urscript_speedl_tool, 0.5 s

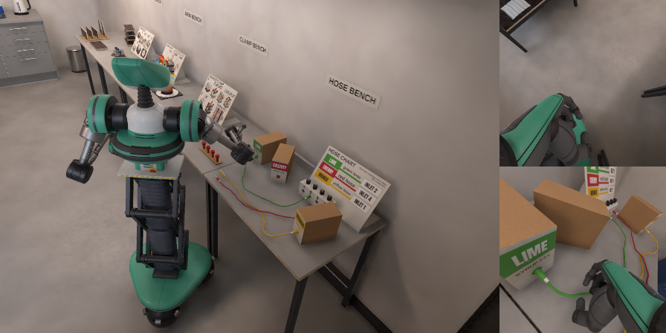R 41 1182 1695, 3 96 27, 77 15 -62, 13, tips 17 27 107, 18 67 108, 7 44 73, -10 40 65, -22 40 58. L -693 1122 1636, 48 78 40, 81 -57 15, 14, tips 17 -27 107, 17 -67 108, 7 -44 74, -10 -40 66, -22 -39 59. Base. Camera 1259, 3 59 81, 100 -6 0

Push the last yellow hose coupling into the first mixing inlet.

speedl(in_tool([-0.146, -0.035, -0.006, 0.07, -0.05, -0.65]), a=5) # right
rq_move(219) # right
set_thumb([0.000, 0.000, 0.000]) # right
set_index([0.000, 0.000, 0.000]) # right
set_middle([0.000, 0.000, 0.000]) # right
set_ring([0.000, -0.001, 0.003]) # right
set_little([0.000, -0.002, 0.001]) # right
speedl(in_tool([0.000, 0.000, 0.000, 0.00, 0.00, 0.00]), a=5) # left
rq_move(220) # left
set_thumb([0.000, 0.000, 0.000]) # left
set_index([0.000, 0.000, 0.000]) # left
set_middle([0.000, 0.000, 0.000]) # left
set_ring([0.000, 0.000, 0.000]) # left
set_little([0.000, 0.000, 0.000]) # left
set_base([0.000, 0.000, 0.000])
